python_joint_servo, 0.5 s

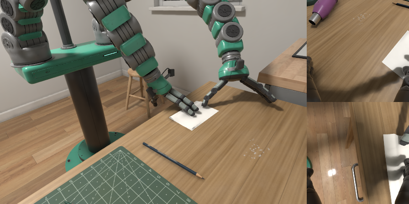R joints -20 17 7 24 37 4 -24, 700 29 731, 32 33 -89, 95 -10 30, 126, tips 0 -102 126, 12 102 129, -12 103 128. L joints -10 22 12 14 40 13 -5, 882 128 772, 46 -45 -76, -77 -63 -9, 126, tips 0 102 126, 12 -102 129, -12 -102 129. Camera 1058 -408 1099, -63 59 -51, 71 70 -6
right.servo_j([-0.349, 0.296, 0.123, 0.420, 0.639, 0.075, -0.427])
right.gripper.move(0.126)
right.move_thumb(0.000, -0.102, 0.126)
right.move_index(0.012, 0.102, 0.129)
right.move_middle(-0.012, 0.103, 0.128)
left.servo_j([-0.169, 0.388, 0.207, 0.245, 0.700, 0.232, -0.083])
left.gripper.move(0.126)
left.move_thumb(0.000, 0.102, 0.126)
left.move_index(0.012, -0.102, 0.129)
left.move_middle(-0.012, -0.102, 0.129)

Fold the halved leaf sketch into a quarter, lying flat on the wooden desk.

right.servo_j([-0.342, 0.299, 0.116, 0.417, 0.641, 0.081, -0.418])
right.move_thumb(0.000, -0.102, 0.125)
right.move_index(0.012, 0.103, 0.129)
right.move_middle(-0.012, 0.102, 0.129)
left.servo_j([-0.173, 0.393, 0.210, 0.243, 0.705, 0.232, -0.091])
left.move_index(0.012, -0.102, 0.128)
left.move_middle(-0.012, -0.102, 0.128)
